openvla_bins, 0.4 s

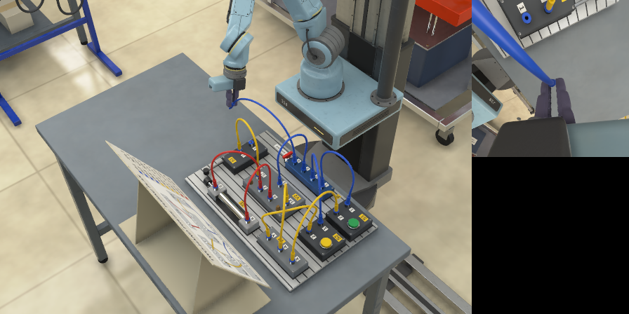R -8 -169 1849, -6 84 53, -89 20 -41, 8. Base. Camera 1398, -5 -67 -74

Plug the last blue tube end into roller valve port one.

136 143 116 95 155 110 0 128 128 128
